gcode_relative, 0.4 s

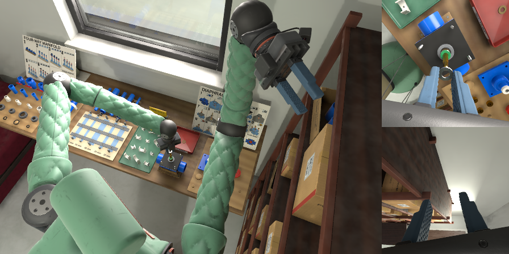R 422 -305 1091, -63 -76 -13, 4 -19 98, 40. L 616 141 203, 0 0 -100, 77 -64 0, 20. Base. Camera 46 -250 1482, 49 23 -84, 44 -90 1

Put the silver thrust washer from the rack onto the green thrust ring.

T1 G91 G1 X0.5 Y0.0 Z-0.1
T2 G91 G1 X0.3 Y-0.3 Z-34.9 A0.0 B0.0 C0.0 S13.8
